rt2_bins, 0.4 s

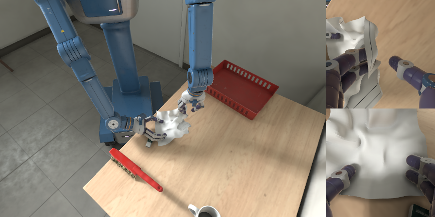R 526 192 16, 6 92 -40, 99 -2 11, 72, tips 0 -45 146, 12 44 147, -12 44 147. L 515 320 134, -15 -3 -99, 11 99 -5, 22, tips 0 20 145, 12 -19 147, -12 -19 147. Camera 997 153 799, -60 6 -80, 13 99 -2

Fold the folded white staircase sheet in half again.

0 128 128 128 128 128 128 110 128 128 128 128 128 128 128 128 128 135 138 161 128 129 171 209 128 128 128 128 128 128 128 128 128
